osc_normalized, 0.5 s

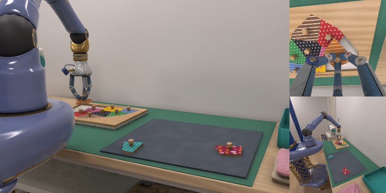R 561 199 77, -1 -1 -100, 57 82 -1, 10, tips 0 -13 146, 11 6 146, -12 6 146. Base. Camera -479 -627 346, 87 45 -20, 46 -89 -1

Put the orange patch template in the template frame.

[0.026, 0.160, -0.145, 0.013, -0.002, -0.048, 1.00, 0.000, 0.000, 0.000, 0.000, 0.000, 0.000, 0.000, 0.000, 0.000, 0.000, 0.000, 0.000]
